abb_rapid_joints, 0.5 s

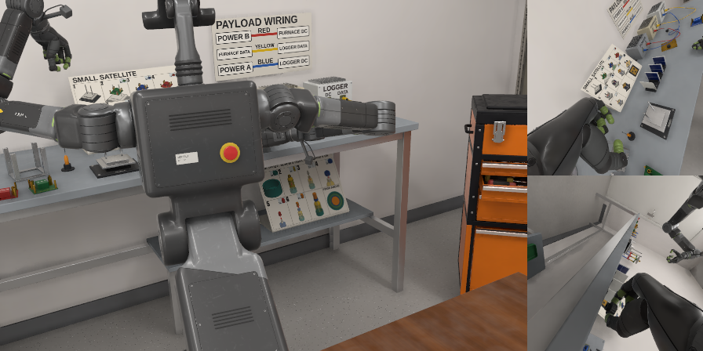R joints 35 77 -44 102 -10 32 -5, 536 -301 830, 94 26 -23, -27 96 0, 10, tips 16 30 124, 16 64 125, 7 45 62, -10 43 56, -22 41 51. L joints 103 56 -34 99 89 -113 18, 450 310 1138, 0 0 -100, -92 40 0, 18, tips 17 -24 107, 17 -70 108, 6 -43 74, -10 -40 66, -22 -39 60. Torso joints 178. Base. Camera -1223 201 1341, 91 -27 -33, -30 -95 -4
T_ROB_R: MoveAbsJ [34.6,77.2,-44.4,101.8,-9.7,31.6,-5.3], vmax, fine, tool0;
T_ROB_R: g_MoveTo 9.6;
T_ROB_R: Set_thumb [15.6,29.8,124.2];
T_ROB_R: Set_index [15.6,63.8,125.4];
T_ROB_R: Set_middle [6.7,44.9,62.4];
T_ROB_R: Set_ring [-10.4,42.6,55.9];
T_ROB_R: Set_little [-21.6,41.3,51.0];
T_ROB_L: MoveAbsJ [103.3,55.7,-34.4,99.3,88.9,-112.6,18.0], vmax, fine, tool0;
T_ROB_L: g_MoveTo 18.1;
T_ROB_L: Set_thumb [17.1,-23.5,106.7];
T_ROB_L: Set_index [17.1,-69.9,107.7];
T_ROB_L: Set_middle [6.0,-43.4,74.0];
T_ROB_L: Set_ring [-9.6,-40.3,65.9];
T_ROB_L: Set_little [-21.7,-39.1,59.9];
Set_torso [178.4];
Set_base [0.0,0.0,0.0];

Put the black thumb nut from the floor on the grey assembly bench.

T_ROB_R: MoveAbsJ [33.1,76.0,-44.0,100.8,-9.3,31.8,-7.8], vmax, fine, tool0;
T_ROB_R: g_MoveTo 0.0;
T_ROB_R: Set_thumb [17.6,42.8,120.2];
T_ROB_R: Set_index [16.5,51.9,122.1];
T_ROB_R: Set_middle [6.6,45.0,62.3];
T_ROB_R: Set_ring [-10.6,42.9,55.6];
T_ROB_R: Set_little [-21.1,41.0,51.5];
T_ROB_L: g_MoveTo 18.2;
T_ROB_L: Set_thumb [17.2,-22.9,106.4];
T_ROB_L: Set_middle [6.5,-43.6,74.3];
T_ROB_L: Set_ring [-9.6,-40.3,66.0];
T_ROB_L: Set_little [-21.5,-39.1,60.0];
Set_base [0.0,0.1,0.0];
